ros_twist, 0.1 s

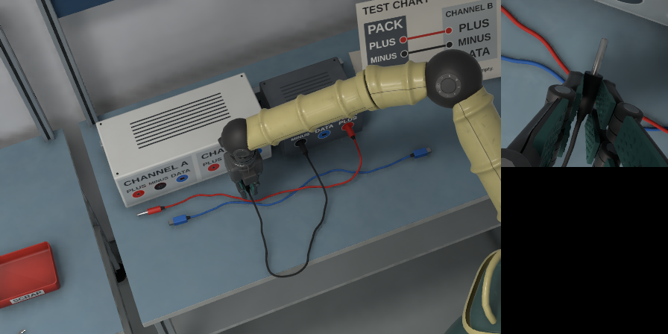R 800 9 69, 4 -2 -100, -38 -93 0, 14. Camera -40 609 1850, 42 -31 -85, -68 -73 -7

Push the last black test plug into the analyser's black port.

twist: {linear: {x: 0.054, y: -0.028, z: -0.015}, angular: {x: 0.00, y: 0.00, z: 0.00}}
gripper: {position: 0.000}
